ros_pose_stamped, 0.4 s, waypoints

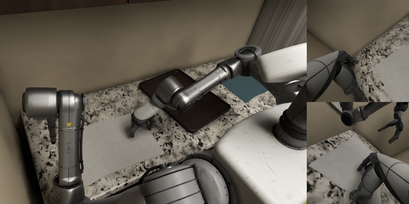R 502 48 16, 8 2 -100, 2 100 2, 47, tips 11 5 134, 17 90 137, 7 47 77, -11 43 69. L 560 374 141, 0 0 -100, -100 0 0, 104, tips 9 10 133, 25 -112 135, 7 -113 135, -11 -113 131. Camera -47 414 766, 61 -45 -66, -51 -85 11
right_pose: {position: {x: 0.5019, y: 0.0476, z: 0.0158}, orientation: {x: 0.010, y: 0.999, z: 0.009, w: 0.039}}
right_gripper: {position: 0.0467}
right_thumb: {thumb_x: 0.0112, thumb_y: 0.0055, thumb_z: 0.1343}
right_index: {index_x: 0.0166, index_y: 0.0897, index_z: 0.1366}
right_middle: {middle_x: 0.0066, middle_y: 0.0472, middle_z: 0.0767}
right_ring: {ring_x: -0.0108, ring_y: 0.0434, ring_z: 0.0688}
left_pose: {position: {x: 0.5603, y: 0.3742, z: 0.1413}, orientation: {x: 0.707, y: -0.707, z: 0.000, w: 0.001}}
left_gripper: {position: 0.1037}
left_thumb: {thumb_x: 0.0088, thumb_y: 0.0099, thumb_z: 0.1331}
left_index: {index_x: 0.0249, index_y: -0.1125, index_z: 0.1348}
left_middle: {middle_x: 0.0065, middle_y: -0.1125, middle_z: 0.1353}
left_ring: {ring_x: -0.0114, ring_y: -0.1131, ring_z: 0.1313}

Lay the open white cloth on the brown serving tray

right_pose: {position: {x: 0.5019, y: 0.0527, z: 0.0121}, orientation: {x: 0.008, y: 0.999, z: -0.005, w: 0.036}}
right_gripper: {position: 0.0074}
right_thumb: {thumb_x: 0.0131, thumb_y: 0.0343, thumb_z: 0.1315}
right_index: {index_x: 0.0176, index_y: 0.0685, index_z: 0.1335}
right_middle: {middle_x: 0.0066, middle_y: 0.0472, middle_z: 0.0720}
right_ring: {ring_x: -0.0108, ring_y: 0.0434, ring_z: 0.0658}
left_pose: {position: {x: 0.5608, y: 0.3757, z: 0.1408}, orientation: {x: 0.707, y: -0.707, z: 0.000, w: 0.001}}
